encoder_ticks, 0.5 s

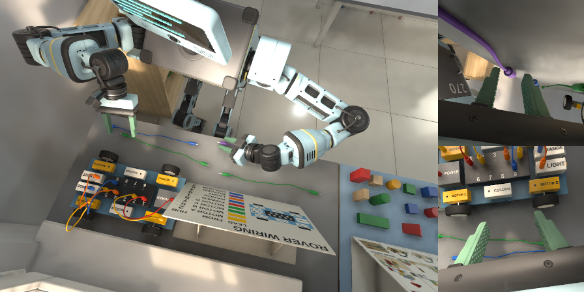R joints 148 40 -76 125 86 -93 72, 500 -118 904, 50 13 -86, 24 -97 0, 65. L joints 97 81 -67 133 132 -57 108, 352 186 738, -21 -81 -54, 97 -25 0, 33. Torso joints 181. Base. Camera 713 252 1565, -38 -9 -92, -34 94 5
3737,2499,1179,3469,3028,992,2865,65,3147,2965,1283,3558,3553,1397,3276,33,181,0,0,2048

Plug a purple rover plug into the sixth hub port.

3737,2499,1179,3469,3028,992,2865,65,3146,2961,1282,3558,3543,1398,3283,0,181,0,0,2048
